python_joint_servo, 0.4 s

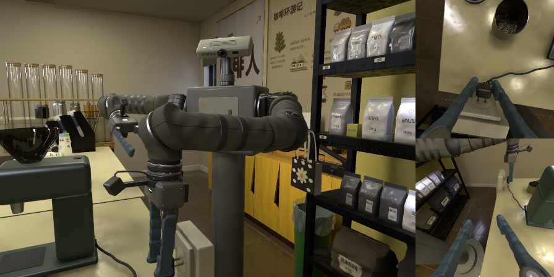R joints 114 82 -115 137 -71 43 -48, 389 -152 225, 21 80 -57, 97 -26 0, 60. L joints 80 22 -73 54 -141 111 -38, 706 193 89, 7 -4 -100, -55 -84 -1, 34. Camera 1076 511 386, -86 -49 -13, -50 87 0
right.servo_j([1.987, 1.437, -2.009, 2.395, -1.233, 0.747, -0.829])
right.gripper.move(0.060)
left.servo_j([1.397, 0.375, -1.270, 0.951, -2.468, 1.932, -0.666])
left.gripper.move(0.034)

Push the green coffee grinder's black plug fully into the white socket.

right.servo_j([1.988, 1.438, -2.009, 2.397, -1.235, 0.747, -0.826])
left.servo_j([1.395, 0.403, -1.277, 0.997, -2.472, 1.948, -0.646])
left.gripper.move(0.000)
